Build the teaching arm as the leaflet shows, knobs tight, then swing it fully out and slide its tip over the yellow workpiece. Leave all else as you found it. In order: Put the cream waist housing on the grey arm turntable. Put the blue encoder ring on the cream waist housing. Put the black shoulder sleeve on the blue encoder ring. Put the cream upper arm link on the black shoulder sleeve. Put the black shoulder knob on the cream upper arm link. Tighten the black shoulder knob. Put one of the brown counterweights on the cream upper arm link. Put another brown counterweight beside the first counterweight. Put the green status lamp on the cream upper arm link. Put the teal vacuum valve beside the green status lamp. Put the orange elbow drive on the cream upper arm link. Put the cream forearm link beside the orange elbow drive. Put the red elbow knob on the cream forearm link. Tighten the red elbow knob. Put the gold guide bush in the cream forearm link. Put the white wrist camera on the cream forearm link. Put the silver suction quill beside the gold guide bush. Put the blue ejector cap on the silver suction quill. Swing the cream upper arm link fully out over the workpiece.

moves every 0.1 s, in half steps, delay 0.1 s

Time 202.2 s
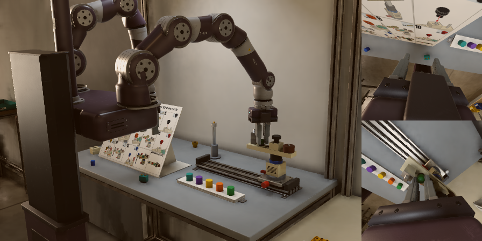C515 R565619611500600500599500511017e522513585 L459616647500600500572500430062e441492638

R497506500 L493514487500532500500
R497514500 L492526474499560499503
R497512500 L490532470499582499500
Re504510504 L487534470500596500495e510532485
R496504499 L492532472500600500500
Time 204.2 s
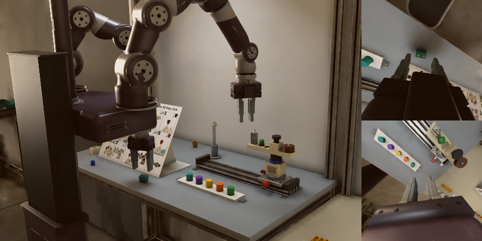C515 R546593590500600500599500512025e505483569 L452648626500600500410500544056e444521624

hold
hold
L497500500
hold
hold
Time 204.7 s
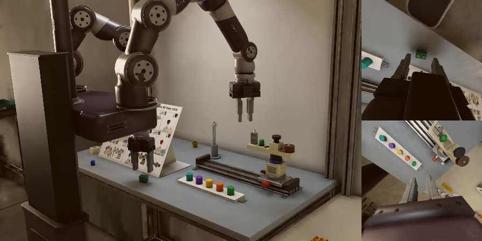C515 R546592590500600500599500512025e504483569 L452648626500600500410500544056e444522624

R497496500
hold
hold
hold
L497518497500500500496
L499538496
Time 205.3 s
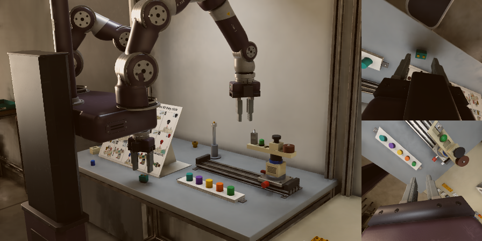C515 R545592590500600500599500512025e504483569 L452649626500600500410500544056e444522624

L500538497
L500530497
L500518497
L500506500
hold
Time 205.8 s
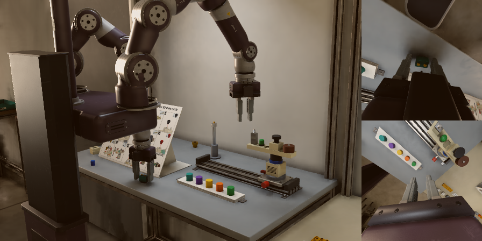C515 R546592590500600500599500512025e504483569 L453657625499600500410499544052e445531623

hold
hold
L499498499501498499460
L499498499501498499460
L497500500500500500460
L497500500500500500490
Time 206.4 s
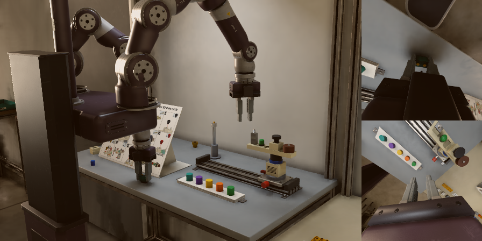C515 R546592590500600500599500512025e504483569 L453657625500600500410500543031e444531623

L497500500500500500490
L497500500500500500490
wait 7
Le514500506
Le534498509
Le503500503
Le503500503
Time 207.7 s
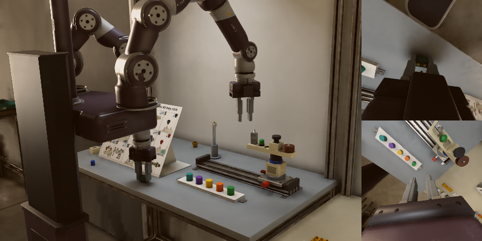C515 R546592590500600500599500512025e504483569 L453657625500600500410500543031e444531623

Le500500503
Le500500503
Le500500503
L496498501e500498503
L496484501
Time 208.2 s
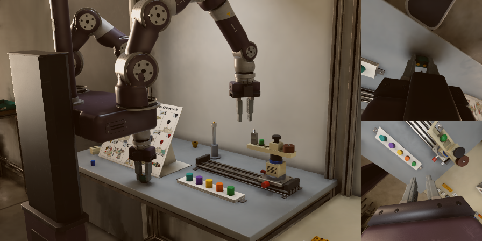C515 R546592590500600500599500512025e504483569 L453657625500600500410500543031e444531623

L497458497
L499436496
R496498499 L497424497
L497420500
L497418500
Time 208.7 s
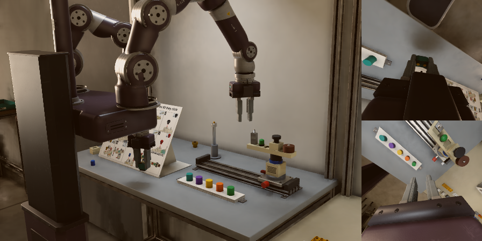C515 R545592589500600500599500512025e504483569 L453642625501600501410500543031e443518622

L497418500
L499418499
L499420499
L496424499
L494426500
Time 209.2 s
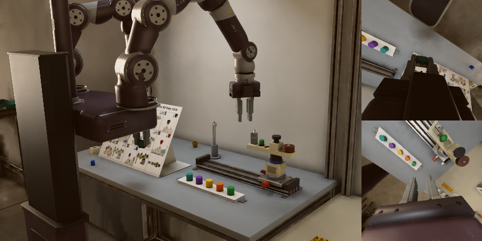C515 R545592590500600500599500512025e504483569 L453619625501600501410500543031e443495622

Re500498500 L496424501e463432497
L496424501e432440491
L494404494
L494402489
L496424496
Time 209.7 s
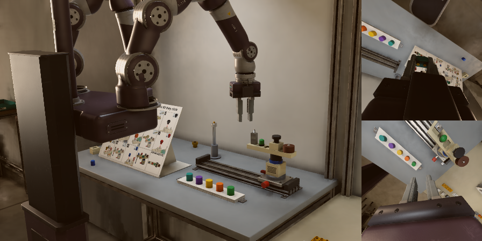C515 R546592590500600500599500512025e504482569 L453598625501600501410500543031e432477620

L500438500499500501500
L501448501
L501460501
L500478500
hold
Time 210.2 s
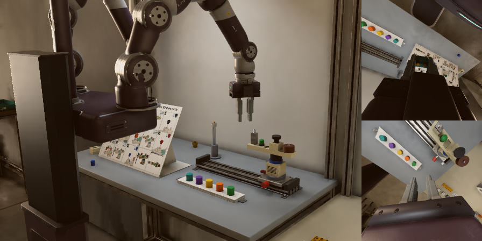C515 R545592590500600500599500512025e505482569 L453584625500600500410500543031e417468618

hold
hold
B505499500
R497498500 B515497500
B528494500
B539492500
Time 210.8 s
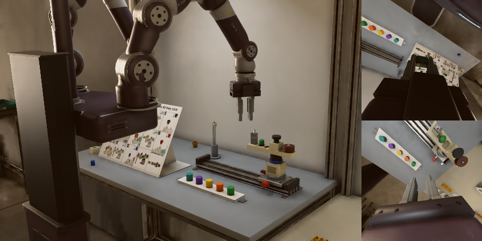C515 R547591590500600500599500512025e507482571 L454583626500600500410500543031e419468619

B548490501
B553489501
B556488500
B556488500
B552489501
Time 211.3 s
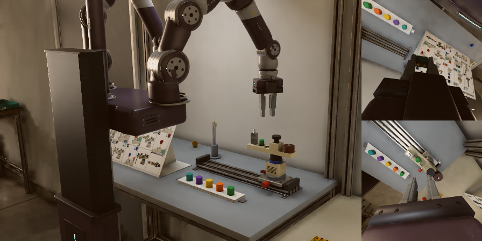C515 R571592607500600500599500512025e529482586 L478584642500600500410500543031e441468634

B545491501
B537492500
B526494500
B513497500
hold
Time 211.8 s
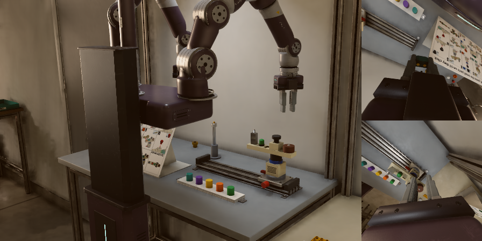C515 R590592620500600500599501513025e548482599 L498584655500600500410500543031e460467647

hold
hold
hold
hold
hold
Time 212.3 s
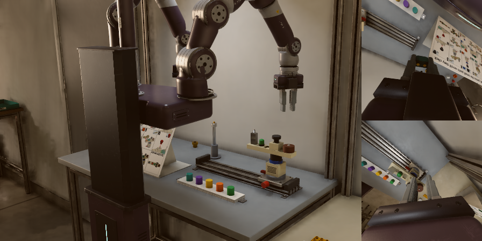C515 R590592620500600500599500512025e550482599 L497584655500600500410500543031e461468648

hold
hold
R496496493 L499496499
R497498469500506500500 L521484507500494500500
R501500441500514500500 L549474513500486500500
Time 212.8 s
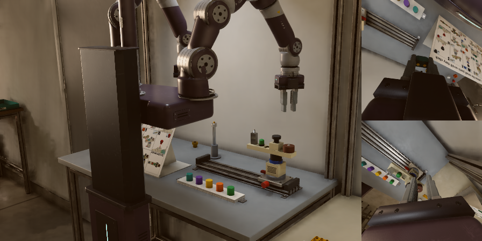C515 R590592620500600500599500513025e550482599 L498584655500600500410500543031e461467648

R504498418500522500500 L575486516500480500500
R505496405500528500500 L595504516500476500500
R505500402500532500500 L600516519501472499500
R504502407497536500500 L600522522500468497500
R501498407497538500500 L599526521500464497500
